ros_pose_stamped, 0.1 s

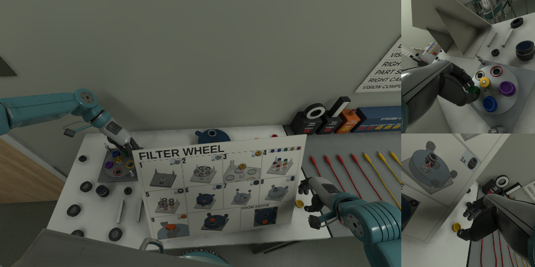R 361 -272 52, 0 0 -100, 100 5 0, 35, tips 15 22 125, 24 71 126, 7 72 126. L 431 345 44, 0 0 -100, 18 98 0, 17, tips 15 -29 124, 24 -61 125, 6 -60 125. Base. Head 10 52. Camera 122 13 619, 60 11 -79, 18 -98 0
right_pose: {position: {x: 0.3614, y: -0.2723, z: 0.0515}, orientation: {x: -0.689, y: -0.725, z: 0.000, w: 0.000}}
right_gripper: {position: 0.0347}
right_thumb: {thumb_x: 0.0151, thumb_y: 0.0217, thumb_z: 0.1248}
right_index: {index_x: 0.0235, index_y: 0.0711, index_z: 0.1258}
right_middle: {middle_x: 0.0065, middle_y: 0.0716, middle_z: 0.1256}
left_pose: {position: {x: 0.4306, y: 0.3451, z: 0.0442}, orientation: {x: -0.091, y: -0.996, z: 0.000, w: 0.000}}
left_gripper: {position: 0.0168}
left_thumb: {thumb_x: 0.0147, thumb_y: -0.0290, thumb_z: 0.1244}
left_index: {index_x: 0.0236, index_y: -0.0615, index_z: 0.1251}
left_middle: {middle_x: 0.0058, middle_y: -0.0600, middle_z: 0.1254}
base: {forward: 0.0000, left: 0.0000, turn_left: 0.000}
head: {pan: 0.181, tilt: 0.909}

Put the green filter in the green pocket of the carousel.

right_thumb: {thumb_x: 0.0149, thumb_y: 0.0218, thumb_z: 0.1248}
right_middle: {middle_x: 0.0066, middle_y: 0.0724, middle_z: 0.1254}
left_pose: {position: {x: 0.4306, y: 0.3452, z: 0.0397}, orientation: {x: -0.091, y: -0.996, z: 0.000, w: 0.001}}
left_gripper: {position: 0.0019}
left_thumb: {thumb_x: 0.0154, thumb_y: -0.0431, thumb_z: 0.1204}
left_index: {index_x: 0.0222, index_y: -0.0538, index_z: 0.1225}
left_middle: {middle_x: 0.0056, middle_y: -0.0528, middle_z: 0.1225}
base: {forward: 0.0001, left: -0.0002, turn_left: 0.000}
